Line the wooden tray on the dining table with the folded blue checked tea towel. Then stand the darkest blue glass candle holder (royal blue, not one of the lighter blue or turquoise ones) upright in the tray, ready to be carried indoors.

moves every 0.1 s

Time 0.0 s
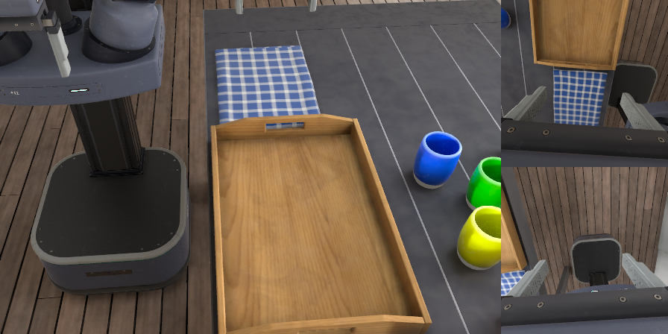C546 R418605398500600500400500492110e356536446 L512598435500600500400500492110e468529499

R499499501 L499499501500500500495
L499504502500496500500
L499511505500490500488
L500518507500485499500
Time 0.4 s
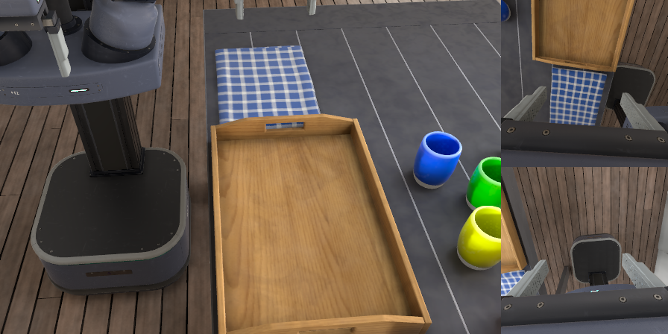C546 R418605398500600500400500492110e357536446 L512601436500600500401500483105e468529499

L500521508501483499481
L500523507501481499500
L500524507500480499493
L501524508500480499500
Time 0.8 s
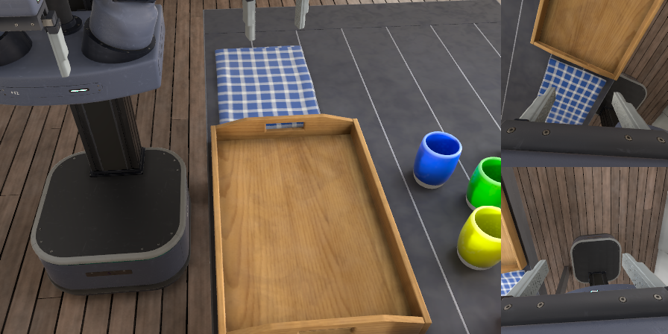C546 R418605398500600500400500492110e357536446 L512610438501600502408501460084e468529498

L501524509501481499493
L500524509501481500500
L500524508500480499493
L500524508500480499500
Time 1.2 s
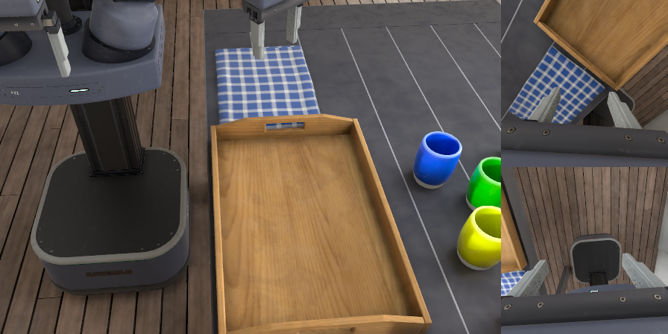C546 R418605398500600500400500492110e357536446 L513621441501600503425503434070e469529497

L500524508501480499493
L500524508501480500500
L500524508500481499493
L500524508500481499500
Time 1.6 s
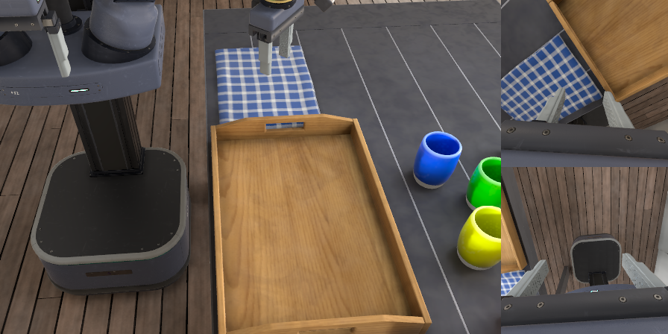C546 R418605398500600500400500492110e357536446 L513632444501600504446504416056e471530494

L500524508501480499493
L500524508501480499500
L500524508500480499493
L500524508500480499500
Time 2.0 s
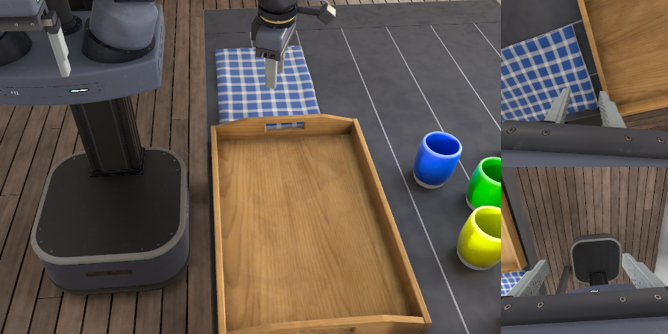C546 R418605398500600500400500492110e357536446 L514642447501600505473505404042e474531489

L500523508501481499494
L500523508501482499500
L500522508500482500496
L500519507500484500500
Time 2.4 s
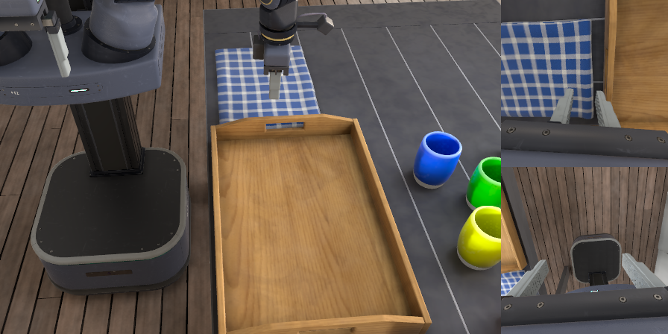C546 R418605398500600500400500492110e357536446 L514652450499600507499507400032e478533484

L500515505500487499500
L499509504500492499500
L499504502500496500500
L499500501500499500500
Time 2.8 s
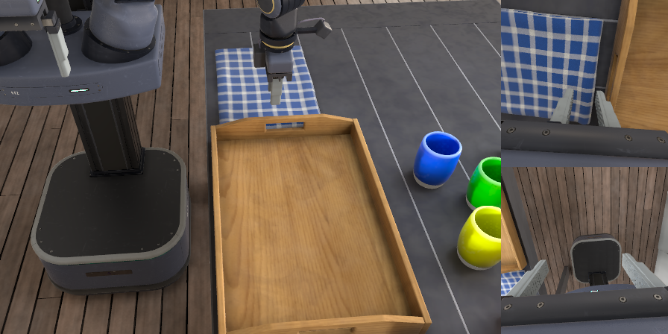C546 R418605398500600500400500492110e357536446 L514655451499600507509507401032e480535481

hold
hold
L499506500
L500517498500501500500
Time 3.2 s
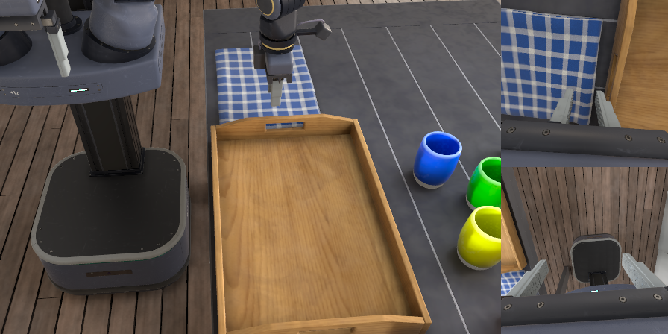C546 R418605398500600500400500492110e357536446 L514657451499600507508507401032e481535481

L500527498
L500531499
L499528500
L499523501
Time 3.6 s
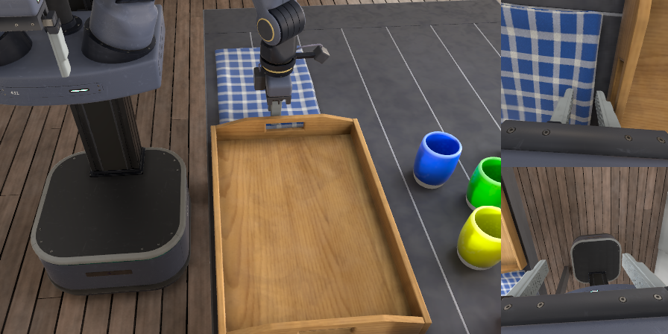C546 R418605398500600500400500492110e357536446 L514669450499600507508507401032e487541473

L499514501
L499506501
hold
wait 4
L499498501
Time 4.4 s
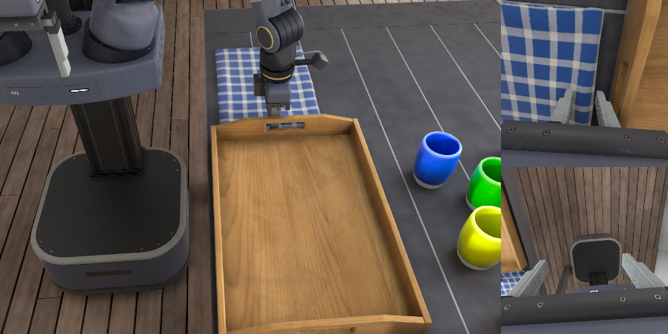C546 R418605398500600500400500492110e356536446 L514672450499600507508507401032e489543470

hold
hold
hold
L499501501
L499503501
